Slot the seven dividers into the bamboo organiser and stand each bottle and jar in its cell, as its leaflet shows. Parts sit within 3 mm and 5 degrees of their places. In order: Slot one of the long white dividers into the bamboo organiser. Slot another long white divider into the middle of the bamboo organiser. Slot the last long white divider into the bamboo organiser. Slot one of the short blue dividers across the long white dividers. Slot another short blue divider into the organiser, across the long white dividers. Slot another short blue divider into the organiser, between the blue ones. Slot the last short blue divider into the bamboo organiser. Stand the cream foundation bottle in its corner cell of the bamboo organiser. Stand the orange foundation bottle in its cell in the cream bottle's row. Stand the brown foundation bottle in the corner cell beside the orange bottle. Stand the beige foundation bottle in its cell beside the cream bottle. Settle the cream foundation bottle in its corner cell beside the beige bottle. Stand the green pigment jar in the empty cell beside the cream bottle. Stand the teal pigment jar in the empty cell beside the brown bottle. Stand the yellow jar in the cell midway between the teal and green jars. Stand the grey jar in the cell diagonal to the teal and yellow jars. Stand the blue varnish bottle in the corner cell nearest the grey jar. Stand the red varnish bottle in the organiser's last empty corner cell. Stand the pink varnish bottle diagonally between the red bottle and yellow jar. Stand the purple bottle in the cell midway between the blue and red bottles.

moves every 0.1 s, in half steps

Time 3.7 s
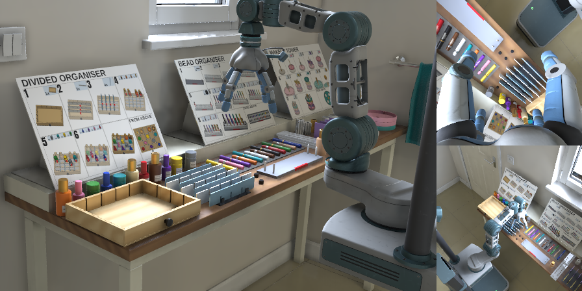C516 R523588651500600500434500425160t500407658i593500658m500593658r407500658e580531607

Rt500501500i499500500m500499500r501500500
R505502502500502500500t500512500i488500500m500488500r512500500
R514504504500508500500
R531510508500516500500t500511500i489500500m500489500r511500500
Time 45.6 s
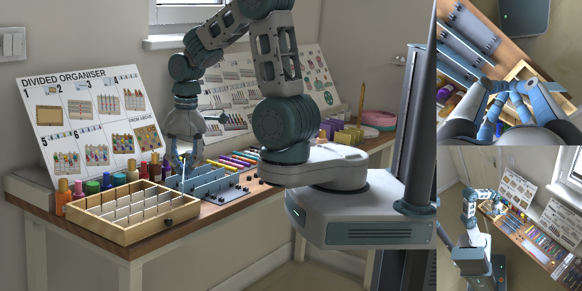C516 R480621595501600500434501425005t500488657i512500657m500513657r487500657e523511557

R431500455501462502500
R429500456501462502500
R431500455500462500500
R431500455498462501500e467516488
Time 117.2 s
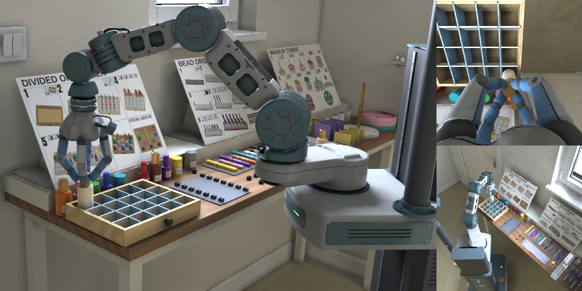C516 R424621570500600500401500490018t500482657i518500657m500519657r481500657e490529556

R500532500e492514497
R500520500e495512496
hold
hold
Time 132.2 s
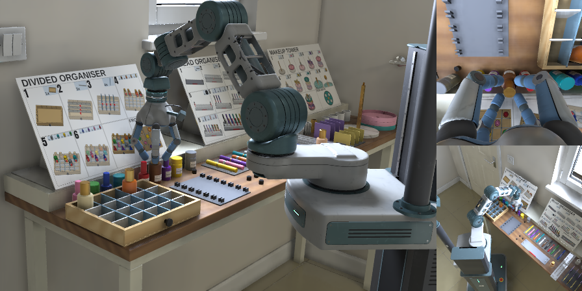C516 R459628640500600500401500490037t500472658i528500658m500528657r472500657e501527593

hold
hold
Rt500505500i495500500m500495500r504500500
hold
Rt500505500i495500500m500495500
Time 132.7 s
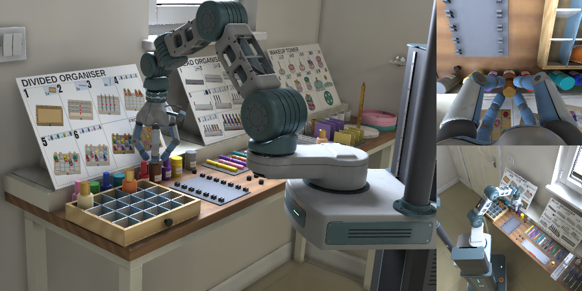C516 R459628640500600500401500490029t500476658i524500658m500524657r475500657e501527593

Rt500505500i495500500m500495500r504500500
Rt500505500i495500500m500495500r504500500
Rt500505500i495500500m500495500r504500500
Rt500501500i499500500m500495500r504500500
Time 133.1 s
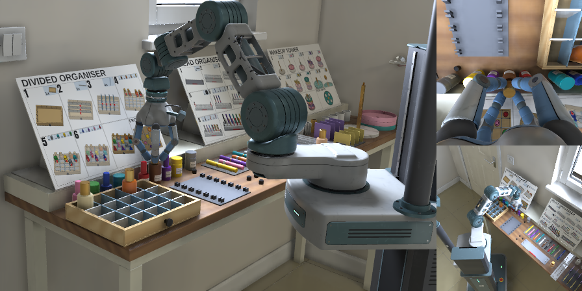C516 R459627640500600500401500490021t500480658i520500658m500520658r479500657e501527593

Rt500500499m500500499r504500500
Rm500500499r502500500
Rt500507497i491500496m500492496r505500497
R500494500t500511496i485500493m500485494r510500495
R500484500i484500493m500485493r511500494
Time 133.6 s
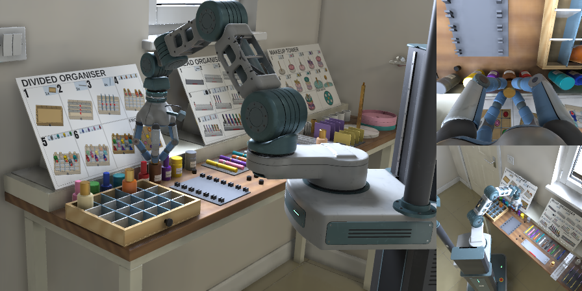C516 R459627640500600500401500490019t500481657i520500658m500519657r481500657e502527593

R500464500
R500442500r511500494
R500420500t500510496i485500493m500485493r512500494
R502408499t500511495i483500492m500483492r514500493
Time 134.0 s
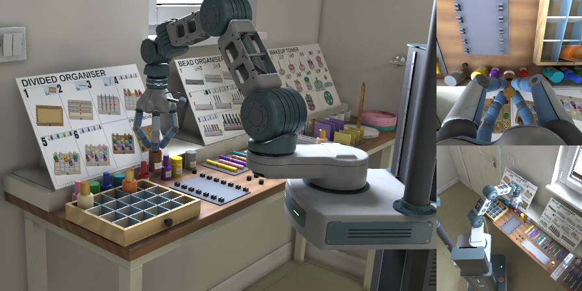C516 R459616640500600500401500490019t500481658i519500658m500519657r481500657e504523590

R499414489t500512494i482500490m500482491r515500492
R495432473t500513494i481500490m500481490r516500492
R492456450
R487480423
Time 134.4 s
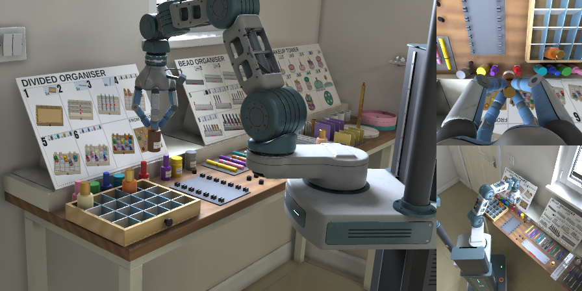C516 R459601634500600500401500490018t500481657i519500658m500519657r481500657e508518584

R484494409
R484500406
R488500418
R490500433e506498456
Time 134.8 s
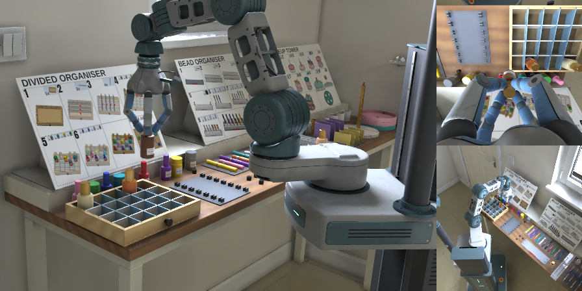C516 R456601615500600500401500490018t500481657i519500658m500519657r481500657e510515572

R493500452
R495500469
R496500484
hold
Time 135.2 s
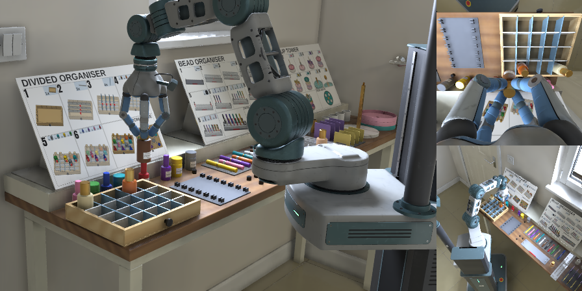C516 R455601608500600500401500490018t500481657i519500658m500519657r481500657e511515567

hold
hold
hold
hold
R500510500
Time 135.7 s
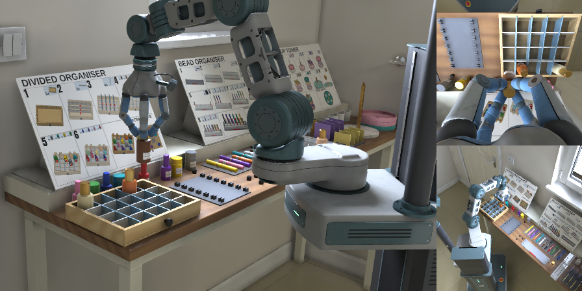C516 R455601607500600500401500490018t500481657i519500658m500519657r481500657e511515567

R500526500
R502550499
R502568499
R502572499
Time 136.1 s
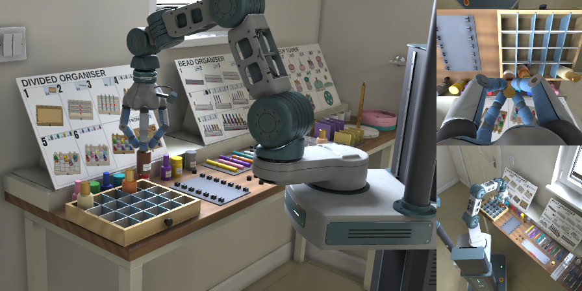C516 R455611607500600500401500490018t500481657i519500658m500519657r481500657e508517568

R500566500
R500556500
R502548499
R502536499
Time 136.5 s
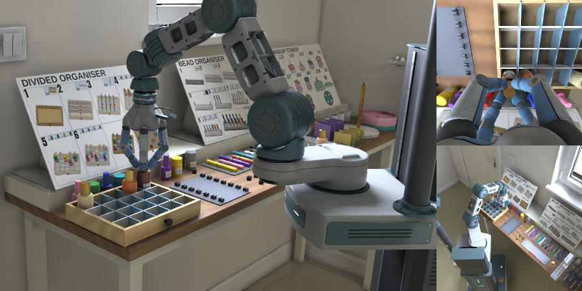C516 R455623607500600500401500490018t500481657i519500658m500519657r481500657e505520571

R500522500
R500510500
hold
hold
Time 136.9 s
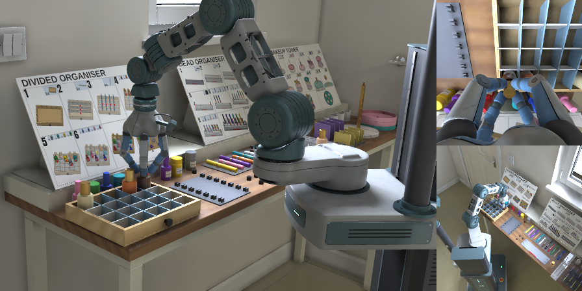C516 R455626607500600500401500490018t500481657i519500658m500519657r481500657e504521572

R499502498
Rt500509496i485500493m501486493r512500494
Rt500503499i495500498m500495498r504500498
Rt500499500i501500500m500501500r499500500
Rt500497500i503500500m500503500r497500500
Rt500495500i505500500m500505500r495500500
Rt500494499i506500499m500506499r494500500
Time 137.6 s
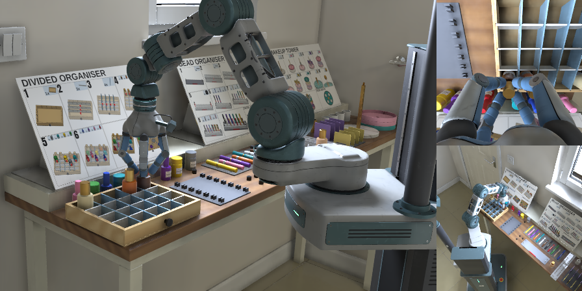C516 R455626607500600500401500490026t500477658i522500658m500523658r477500657e504521572

Rt500496500i504500500m500504500
Rr499500501
R500498500
R500486500
R501472502
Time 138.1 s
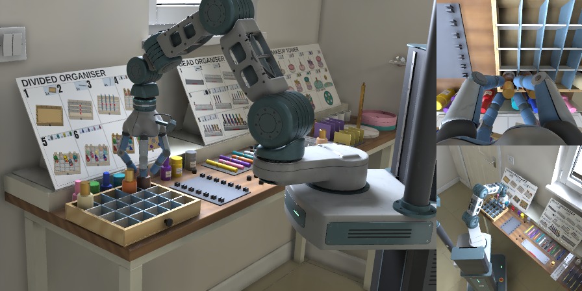C516 R455625607500600500401500490033t500474658i526500658m500526658r475500658e504521571

R505454504
R513444511
R535456527
R557478547
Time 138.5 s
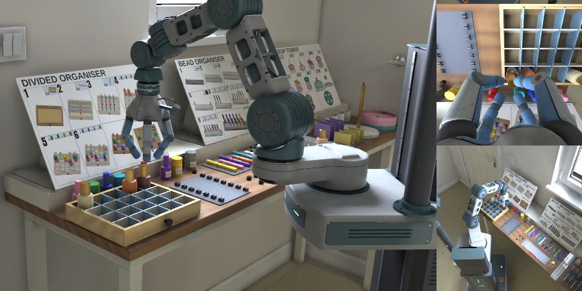C516 R458616610500600500401500490033t500474658i526500658m500526658r475500658e509517570

R574492563
R582498570
R586500572
R587500574
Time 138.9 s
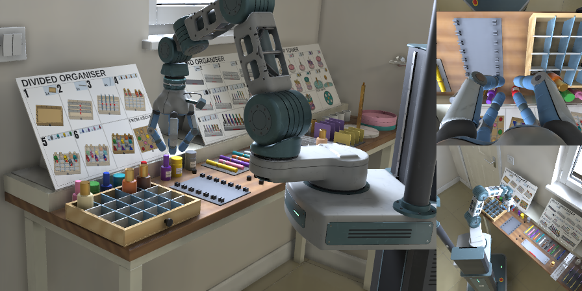C516 R475615624500600500401500490033t500474658i526500658m500526658r475500658e515515576

R588500573
R588500571
R588500571
R586500572e521508539
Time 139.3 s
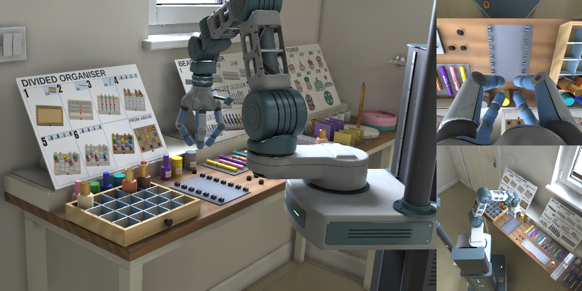C516 R493615640500600500401500490033t500474658i526500658m500526658r475500658e521514584

R586500572
R588500571
R587500574
R587500574
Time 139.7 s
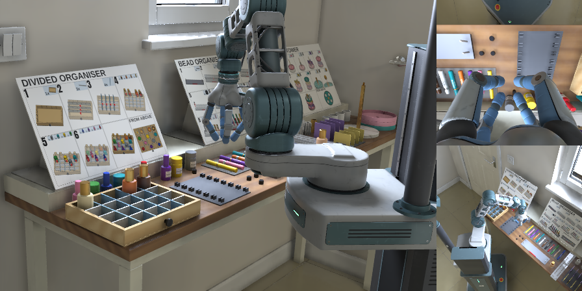C516 R511615656500600499401500490033t500474658i526500658m500526658r475500658e525516594

R588500571
R588500571
R586500572
R586500572
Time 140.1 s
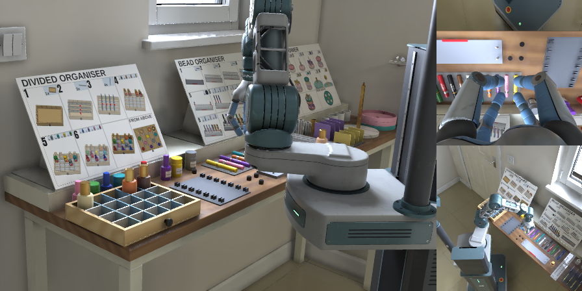C516 R530615672500600499401500490033t500474658i526500658m500526658r475500658e531519607

R586500572
R588500571
R586500572
R586500572
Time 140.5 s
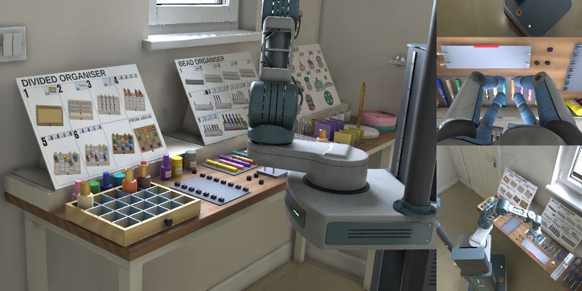C516 R548615688500600499401500490033t500474658i526500658m500526658r475500658e540523622

R588500571
R588500571
R588500571
R586502572
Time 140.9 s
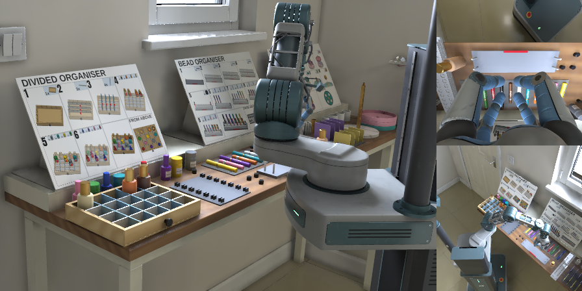C516 R566614704500600499401500490033t500474658i526500658m500526658r475500658e550529637

R586502572e557546565
R586500572
R585502571
R583506567
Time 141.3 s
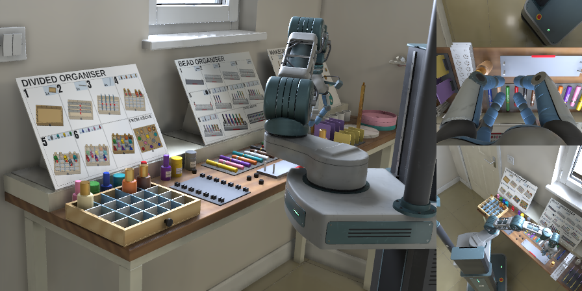C516 R584615720500600499401500490033t500474658i526500658m500526658r475500658e563539652

R570508556
R553510544
R534514530
R517514516
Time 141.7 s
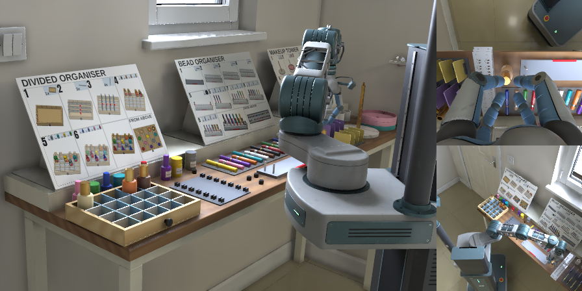C516 R596617730500600499401500490033t500474658i526500658m500526658r475500658e574548662

R506508506
hold
hold
hold
hold
